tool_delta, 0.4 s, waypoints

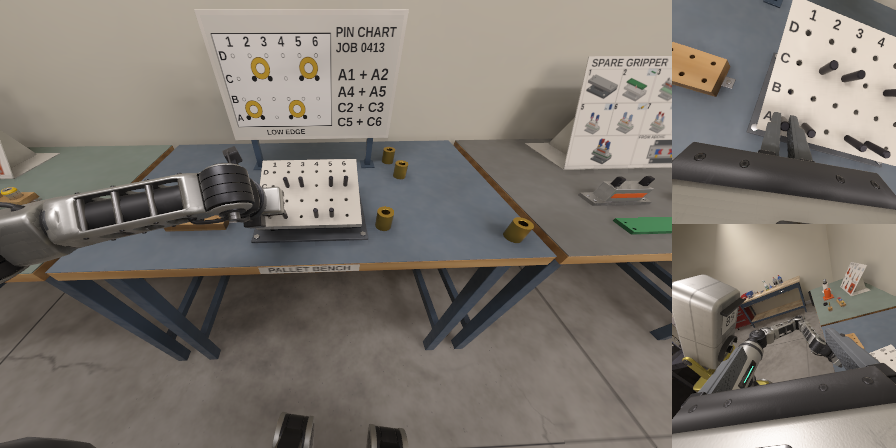R 141 -86 244, -97 16 -21, -18 15 97, 110. L -161 340 395, -5 75 66, 99 -3 11, 11. Base. Head 6 44. Camera 434, 0 70 72, 100 0 0

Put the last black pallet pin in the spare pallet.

L496499510500500500489 B500500500 E501499
